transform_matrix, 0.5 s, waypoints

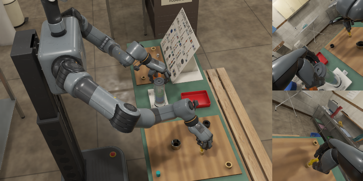R 619 -352 85, 0 0 -100, 63 -78 0, 14, tips 17 31 124, 25 62 125, 6 61 125, -13 40 67. L 480 -11 206, 2 -1 -100, -98 19 -2, 49, tips 17 -13 123, 26 -78 125, 6 -79 124, -14 -43 56. Base. Camera 283 -1166 1310, 4 71 -70, 99 -14 -8
right matrix: 0.777 0.630 -0.003 0.619 0.630 -0.777 -0.002 -0.352 -0.003 0.000 -1.000 0.085; gripper: 0.014; thumb: 0.017 0.031 0.124; index: 0.025 0.062 0.125; middle: 0.006 0.061 0.125; ring: -0.013 0.040 0.067
left matrix: -0.190 -0.982 0.018 0.480 -0.982 0.190 -0.005 -0.011 0.002 -0.019 -1.000 0.206; gripper: 0.049; thumb: 0.017 -0.013 0.123; index: 0.026 -0.078 0.125; middle: 0.006 -0.079 0.124; ring: -0.014 -0.043 0.056
base: 0.000 0.000 0.000

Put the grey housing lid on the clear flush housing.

right matrix: 0.776 0.630 -0.002 0.619 0.630 -0.776 -0.002 -0.351 -0.003 0.000 -1.000 0.086; gripper: 0.000; thumb: 0.017 0.038 0.124; index: 0.023 0.052 0.125; middle: 0.006 0.051 0.125; ring: -0.013 0.040 0.066
left matrix: -0.191 -0.981 0.018 0.480 -0.982 0.191 -0.005 -0.011 0.001 -0.018 -1.000 0.207; gripper: 0.034; thumb: 0.019 -0.043 0.117; index: 0.026 -0.064 0.122; middle: 0.006 -0.064 0.120; ring: -0.013 -0.043 0.056
